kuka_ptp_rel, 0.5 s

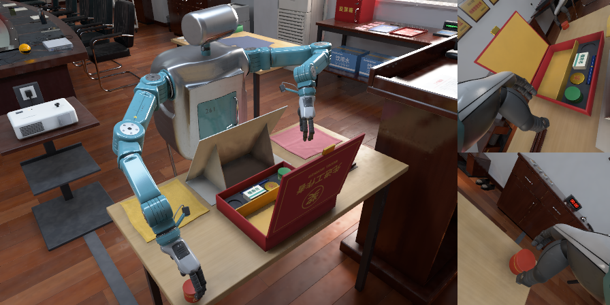R joints 90 49 -102 44 106 -35 -10, 662 -489 57, 0 0 -100, 100 0 0, 70, tips 15 5 125, 21 89 125, 4 89 125. L joints 104 56 -91 124 71 -60 39, 480 156 204, 0 0 -100, -82 57 0, 57, tips 15 -11 124, 21 -82 125, 4 -83 125. Torso joints 260. Base. Camera 1229 -755 854, -68 50 -53, 61 79 -5

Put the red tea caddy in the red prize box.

R: PTP_REL {A1 -2.73, A2 -1.46, A3 1.70, A4 -2.87, A5 1.36, A6 0.97, A7 -2.58}
R: GRIP(70.0)
L: PTP_REL {A1 0.01, A2 0.02, A3 0.01, A4 0.05, A5 -0.02, A6 -0.01, A7 0.03}
L: GRIP(56.7)
